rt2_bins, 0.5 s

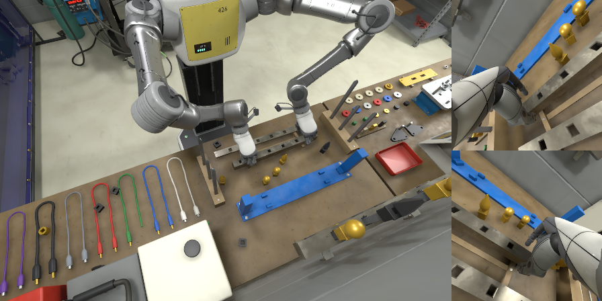R 518 -3 860, 0 0 -100, 100 -1 0, 28, tips 14 20 134, 17 81 136, 7 47 80, -11 43 71. L 521 274 858, 0 24 -97, -100 1 0, 29, tips 13 -20 134, 16 -81 135, 7 -47 80, -11 -43 71. Base. Camera 881 -251 1727, -44 18 -88, 38 93 0

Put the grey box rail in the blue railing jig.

0 128 128 118 128 128 128 229 130 137 128 128 119 128 128 128 128 128 128 128 128 130 119 128 128 128 229 130 117 128 128 138 128 128 128 128 128 128 128 128 128 128
